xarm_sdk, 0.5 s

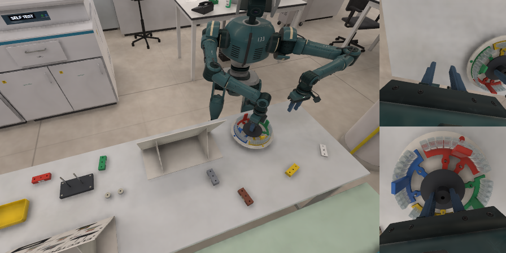R 450 99 73, -1 0 -100, -88 48 0, 33. L 337 304 151, 0 0 -100, 49 -87 0, 34. Base. Camera 1249 -132 937, -64 -12 -76, -18 98 1
right.set_servo_cartesian([450.1, 98.8, 73.4, 179.8, -0.2, -118.4])
right.set_gripper_position(259)
left.set_servo_cartesian([336.6, 304.4, 151.2, -179.9, 0.1, 29.6])
left.set_gripper_position(260)
base.move(0.0, 0.0, 0.0)

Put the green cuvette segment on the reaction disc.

right.set_servo_cartesian([452.9, 99.8, 71.4, 179.9, 0.3, -186.1])
right.set_gripper_position(0)
left.set_servo_cartesian([337.4, 305.0, 150.5, -179.9, 0.2, 29.6])
base.move(0.1, -0.1, 0.0)
